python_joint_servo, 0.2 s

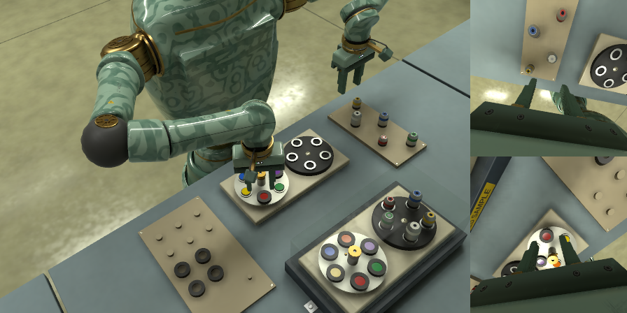R joints 111 35 -108 119 -113 90 -90, 412 -124 950, 0 1 -100, -57 -82 -1, 42. L joints 118 70 -107 144 128 -104 105, 316 261 985, -1 0 -100, 0 -100 0, 47. Torso joints 298. Camera 936 -494 1764, -58 34 -74, 58 81 -8
right.servo_j([1.945, 0.612, -1.886, 2.076, -1.964, 1.567, -1.574])
right.gripper.move(0.042)
left.servo_j([2.060, 1.226, -1.859, 2.509, 2.231, -1.812, 1.830])
left.gripper.move(0.047)
torso.move(0.298)

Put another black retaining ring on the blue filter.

right.servo_j([1.955, 0.658, -1.882, 2.085, -1.968, 1.593, -1.474])
